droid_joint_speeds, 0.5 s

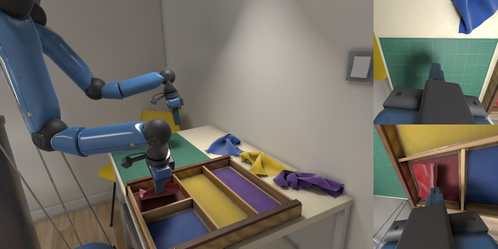R joints 35 -1 99 19 -107 -31, 375 -339 861, 4 35 -93, 1 -93 -35, 2. L joints -16 27 74 -2 -94 6, 608 69 928, 14 -1 -99, -18 -98 -2, 0. Torso joints 762. Base. Camera 195 -1021 1286, 37 88 -31, 91 -41 -7

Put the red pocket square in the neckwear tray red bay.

[0.02, 0.07, -0.27, -0.11, 0.17, -0.09, 0.97, 0.00, 0.00, 0.00, 0.00, 0.00, 0.00, 1.00, 0.000, 0.000, 0.000, 0.000]
